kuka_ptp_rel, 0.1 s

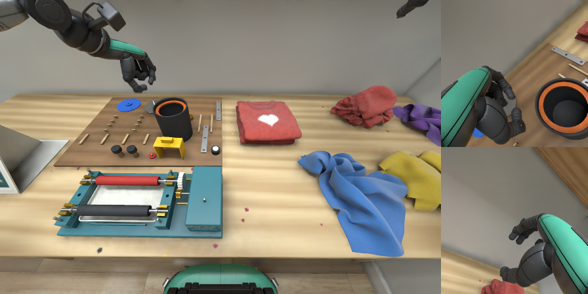R joints 96 67 -37 116 52 -87 43, 572 -322 353, 49 -9 -87, 85 -16 50, 48, tips 15 15 125, 24 78 126, 6 79 126, -10 40 66, -21 39 59. L joints 125 61 -98 102 88 -60 30, 609 210 158, 1 -11 -99, -97 26 -4, 7, tips 18 -31 107, 18 -63 108, 6 -43 74, -10 -40 66, -21 -39 60. Torso joints 142. Base. Head 0 34. Camera 201 0 373, 65 0 -76, 0 -100 0

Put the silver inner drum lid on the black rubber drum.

R: PTP_REL {A1 0.01, A2 -0.07, A3 -0.05, A4 -0.06, A5 -0.06, A6 0.00, A7 -0.01}
R: GRIP(48.0)
L: PTP_REL {A1 -1.52, A2 -1.76, A3 0.14, A4 -4.64, A5 0.55, A6 0.66, A7 -3.46}
L: GRIP(7.5)
